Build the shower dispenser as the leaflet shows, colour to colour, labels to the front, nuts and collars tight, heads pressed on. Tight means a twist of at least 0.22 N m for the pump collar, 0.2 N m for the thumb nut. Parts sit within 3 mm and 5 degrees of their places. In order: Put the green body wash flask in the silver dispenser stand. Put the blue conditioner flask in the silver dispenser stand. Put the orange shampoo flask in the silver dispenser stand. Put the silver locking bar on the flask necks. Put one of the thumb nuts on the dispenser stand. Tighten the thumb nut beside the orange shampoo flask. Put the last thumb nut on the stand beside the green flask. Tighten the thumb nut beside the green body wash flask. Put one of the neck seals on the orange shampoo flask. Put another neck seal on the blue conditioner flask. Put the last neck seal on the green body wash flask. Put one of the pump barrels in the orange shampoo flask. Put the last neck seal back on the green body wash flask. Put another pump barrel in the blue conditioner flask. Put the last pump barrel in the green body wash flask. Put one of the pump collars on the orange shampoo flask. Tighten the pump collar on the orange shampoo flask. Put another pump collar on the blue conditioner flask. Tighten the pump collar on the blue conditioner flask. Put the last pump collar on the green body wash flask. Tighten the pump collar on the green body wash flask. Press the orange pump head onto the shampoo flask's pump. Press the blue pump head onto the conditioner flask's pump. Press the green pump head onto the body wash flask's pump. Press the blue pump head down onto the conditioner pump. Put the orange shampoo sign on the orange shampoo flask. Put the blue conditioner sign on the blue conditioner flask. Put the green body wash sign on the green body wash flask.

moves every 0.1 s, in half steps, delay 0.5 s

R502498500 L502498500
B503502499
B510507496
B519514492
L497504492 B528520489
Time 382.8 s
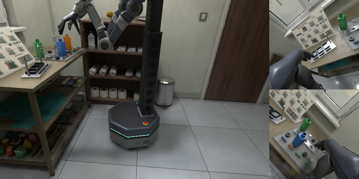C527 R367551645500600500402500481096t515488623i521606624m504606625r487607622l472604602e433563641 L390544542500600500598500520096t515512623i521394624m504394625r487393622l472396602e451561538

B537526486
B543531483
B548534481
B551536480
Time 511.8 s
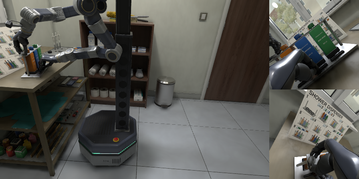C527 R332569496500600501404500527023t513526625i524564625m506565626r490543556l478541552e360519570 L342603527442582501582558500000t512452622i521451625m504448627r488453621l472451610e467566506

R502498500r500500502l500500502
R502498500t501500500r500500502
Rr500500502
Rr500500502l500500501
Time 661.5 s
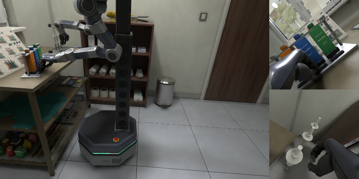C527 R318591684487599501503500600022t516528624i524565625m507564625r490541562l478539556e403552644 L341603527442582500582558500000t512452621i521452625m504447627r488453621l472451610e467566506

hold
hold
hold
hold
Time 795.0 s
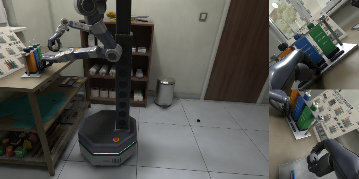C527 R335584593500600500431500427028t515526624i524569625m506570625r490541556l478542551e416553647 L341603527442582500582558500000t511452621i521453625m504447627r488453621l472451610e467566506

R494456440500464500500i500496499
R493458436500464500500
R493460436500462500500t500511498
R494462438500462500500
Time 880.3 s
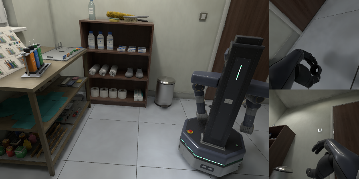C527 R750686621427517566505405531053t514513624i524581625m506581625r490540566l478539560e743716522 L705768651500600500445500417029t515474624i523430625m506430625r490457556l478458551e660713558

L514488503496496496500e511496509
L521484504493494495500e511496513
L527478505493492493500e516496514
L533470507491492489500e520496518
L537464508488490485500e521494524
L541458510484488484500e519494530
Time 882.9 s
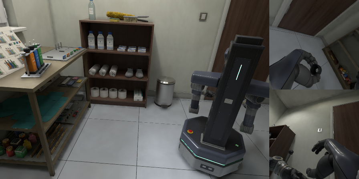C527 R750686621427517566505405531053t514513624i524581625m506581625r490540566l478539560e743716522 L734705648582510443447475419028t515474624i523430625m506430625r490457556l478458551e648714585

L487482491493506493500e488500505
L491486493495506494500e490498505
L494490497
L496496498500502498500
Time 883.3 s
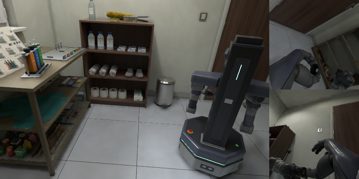C527 R750686621427517566505405531053t514513624i524581625m506581625r490540566l478539560e743716522 L730696644577490437437474426028t515474624i523430625m506430625r490457556l478458551e643714587

hold
hold
R483506512500502500500
R467512528502504500500
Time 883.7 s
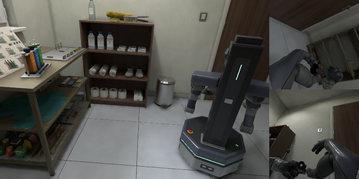C527 R750686621427517566505405531053t514513624i524581625m506581625r490540566l478539560e743716522 L727692642574483435433475431028t515474624i523430625m506430625r490457556l478458551e641714587

R454514539
R450514545
R452512545
R456510541
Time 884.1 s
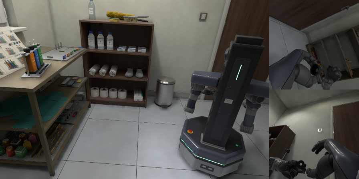C527 R749686622427517566505405531053t514513624i524581625m506581625r490540566l478539560e742716522 L727692642573483434432475431028t515474624i523430625m506430625r490457556l478458551e641714588

R465508532
R474504523
R480502516
R483502512
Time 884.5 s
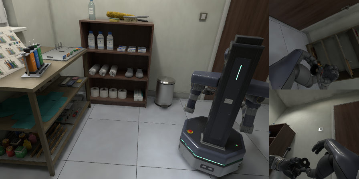C527 R739690631428517567505405530053t514513624i524581625m506581625r490540566l478539560e744716524 L727692642573483434432475431028t515474624i523430625m506430625r490457556l478458551e641714588

R489502509
R492500505
R494498503
R498498500
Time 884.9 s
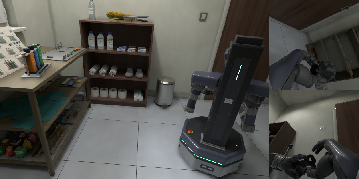C527 R732691638428517567505405530053t514513624i524581625m506581625r490540566l478539560e747715526 L727692642573483434432475431028t515474624i523430625m506430625r490457556l478458551e641714588

hold
hold
R500498500t501505500i500496500m500496500
R500498502t501512500i500488500m500488500
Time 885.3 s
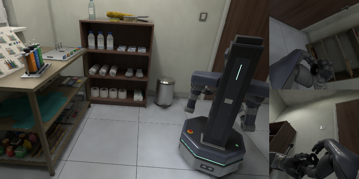C527 R730692639428517567505405530053t514513624i524581625m506581625r490540566l478539560e748715527 L727692642573483434432475431028t515474624i523430625m506430625r490457556l478458551e641714588

Ri500488500
Rt500503500i500499500m500499500
Rt501513497i499494498m500495498r500500498l501500498
Rt502525493i499488497m500489496r500500497
Rt503532489i498483496m500484495r500500497l501500497
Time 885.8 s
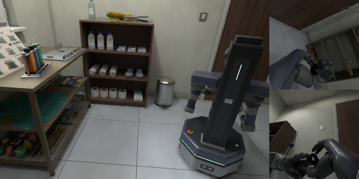C527 R730691640428517567505405530049t515515624i524579625m506579625r490540566l478539560e748715527 L727692642573483434432475431028t515474624i523430625m506430625r490457556l478458551e641714588

Rr500500497
Rt503530489i498483496m499486496r500500497l501500497
Rt503528490i498485496m499488496r500500497
Rt502524492i498486496m500489496r500500497l500501498
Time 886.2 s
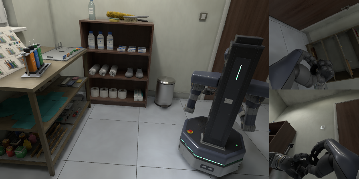C527 R730691640428517567505405530030t516525623i523571625m506570624r490540565l479539559e748715527 L727692642573483434432475431028t515474624i523430625m506430625r490457556l478458551e641714588

Rt502520494i499489497m500492497r500501497l500500498 L500498498
Rt501515496i499492498m500494498l500500498 Lt501490497i499506498m500506498
Rt501512497i499493499m500496499r500501498l500501498 Lt500496499i500502499m500502499
Rt501511498i499494499r500501498 Lt500501500i500499500m500499500
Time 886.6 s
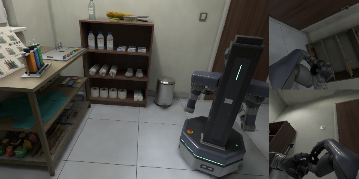C527 R730691640428517567505405530027t515527624i524570625m505568625r490540561l479539555e748715527 L727692642573483434432475431028t515474624i523430625m506430625r490457556l478458551e641714588

Rt501510498m500496499 Lt500502500i500498500m500498500
Rr499501499l500501499 Lt500503500i500497500m500497500
Rr499501499 Lt500504500i500496500m500496500
Lt500510500i500491500m500490500r500501504l501502504
Lt500510500m500492500r500501503l500501503
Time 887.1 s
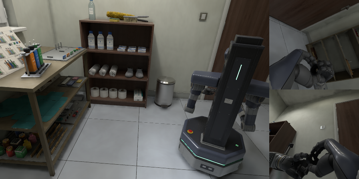C527 R730691640428517567505405530028t515526624i524570626m506569625r490541557l479540552e748715527 L727692642573483434432475431030t515475624i524429625m506430625r490457556l478458551e641714587

Li500495500r500502507l501502506
Lr500501504l500501503
Ll500500503
Lr500500502l500500502
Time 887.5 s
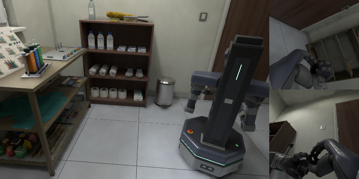C527 R730691640428517567505405530029t515526624i524570626m506569625r490542556l478541551e748715527 L727692642573483434432475431041t515480624i524424625m506424625r490458556l478459551e641714587

L498500502r500501503l501501502
L487502511r500500502l501501502
L474502521r500500502
L465506530
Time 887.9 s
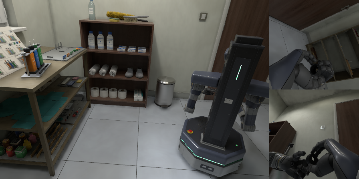C527 R730691640428517567505405530029t515526624i524570626m506569625r490542556l478541551e748715527 L727692642573483434432475431053t515487624i524419625m506419625r490459563l478460557e641714587

L457510535
L457510531507498505500
R500498498 L458506523515498510500
R507496489 L457504515522498516500
R516494482 L457504509528496519500
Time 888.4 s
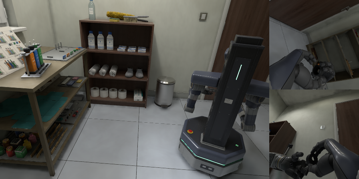C527 R730691640428517567505405530029t515526624i524570626m506569625r490542556l478541551e748715527 L722693646573483434432475431053t515487624i524419625m506419625r490460566l479461559e641713590

R520492480495500494500 L458506502530496521500
R518490480489500491500 L457508496529498523500
R518488480484502486500e499500488 L457508492528498521500
R518488478480502480500e507500487 L457508492528496521500
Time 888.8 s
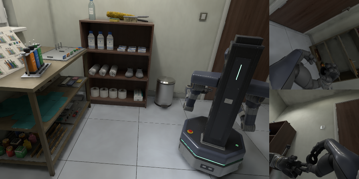C527 R730691639428517567505405530029t515526624i524570626m506569625r490542556l478541551e747715526 L712695652575494434435477428053t515487624i524419625m506419625r490460566l479461559e639712593

R520488476477502476500e511498493 L457508492528496521500
R522486476475502476500 L459506492530498521500
R520486476476502478500 L459506492530498521500
R518488476478502478500 L459508492528496521500
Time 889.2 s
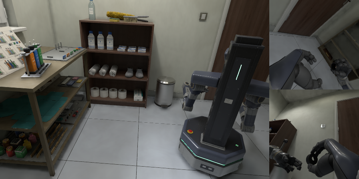C527 R735690635430527566499407537029t515526624i524570626m506569625r490542556l478541551e745715524 L703698652576521438440484421053t515487624i524419625m506419625r490460566l479461559e636712592

R517488474477500476500 L459508490528496521500
R519486472475502476500 L459508490528498521500
R519484474476502478500 L461510490528498521500
R517484474478502478500 L461510490528496521500
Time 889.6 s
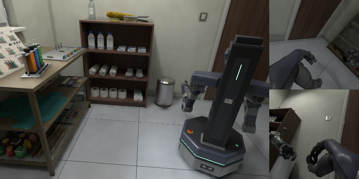C527 R740688629438550560485417553029t515526624i524570626m506569625r490542556l478541551e749715522 L693701651572547448445493417053t515487624i524419625m506419625r490460566l479461559e635713588

R517484474478502478500 L461510488528496521500
R517484474478502478500e574464500 L461512488528498521500
R516486476477502476500 L461512490528498521500
R516488476475502476500 L459510490528496521500
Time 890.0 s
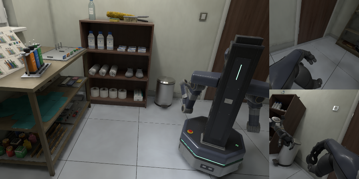C527 R744686623449570550472431567029t515526624i524570626m506569625r490542556l478541551e759712522 L684704649564567463448503415053t515487624i524419625m506419625r490460566l479461559e634715583

R514488476476502478500 L459510488528496521500
R512488479478502478500 L461510488528496521500
R510490483478500478500 L465510492528496521500
R508492485476500478500 L471510491528498521500
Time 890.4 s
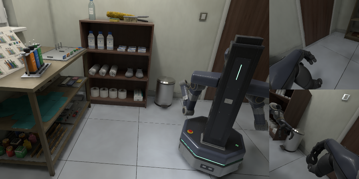C527 R749684617463585537463450578029t515526624i524570626m506569625r490542556l478541551e775705522 L675707648552583481449513415053t515487624i524419625m506419625r490460566l479461559e635716576

R507494487475502476500 L475510491530498521500
R507494489477502476500 L479508492528496521500
R505494491480502480500 L483506494524496518500
R503496494484502484500 L487504493520498514500
